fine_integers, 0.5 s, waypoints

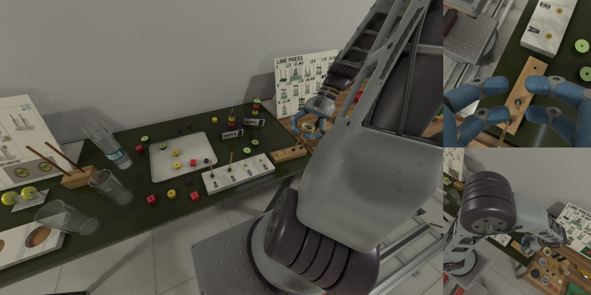R 576 -266 128, -22 47 -85, 91 42 0, 15, tips 18 -16 131, 18 16 130, -18 16 130, -18 -16 131. Base. Head -21 48. Camera 305 162 519, 62 -24 -75, -36 -93 0
57592,-26609,12761,-14220,-22354,-3986,1539,1842,-1568,13071,1842,1571,13033,-1842,1638,13023,-1842,-1619,13062,0,0,0,-3695,8444

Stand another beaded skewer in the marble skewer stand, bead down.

57628,-26517,11760,-14229,-22363,-3982,1581,1842,-1600,13046,1842,1581,13027,-1842,1648,13016,-1842,-1669,13121,5,-1,0,-3689,8444
